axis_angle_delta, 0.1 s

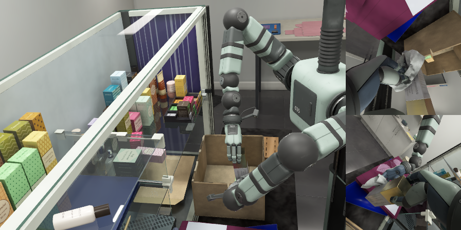R 370 3 372, -1 8 -100, 36 93 7, 35, tips 16 13 105, 17 60 106, 3 61 105, -10 51 101. L 366 39 285, -28 -96 2, 48 -12 87, 0, tips 8 -38 103, 18 -40 105, 3 -44 108, -10 -38 102. Base. Camera 702 966 1093, -11 -88 -46, -98 19 -11

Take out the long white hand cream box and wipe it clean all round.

right position: 0.1 0.1 0.1; rotation: 0.88 -0.41 -0.24 0.7; gripper: 2.1; thumb: 0.3 3.4 -1.1; index: -0.1 -2.0 -0.6; middle: 0.1 -1.1 -0.3; ring: 0.0 -0.1 -0.1
left position: 0.0 -0.1 -0.5; rotation: 0.06 -0.78 0.62 0.1; thumb: 0.8 -2.6 -1.4; index: -0.3 1.7 -0.9; middle: 0.2 1.5 -0.9; ring: 0.0 0.0 0.0
base: 0.0 0.0 0.0
